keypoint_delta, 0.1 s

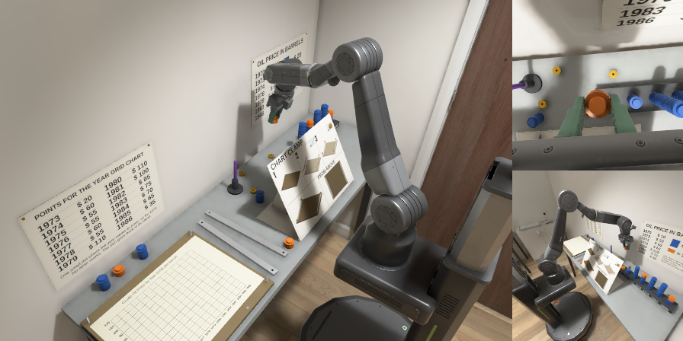R 77 782 1313, -22 96 16, 59 0 80, 32. Base. Camera 1011, 0 62 78, 100 -1 0

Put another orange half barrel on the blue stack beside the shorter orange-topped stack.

R537497537519500526482499476 B500500500
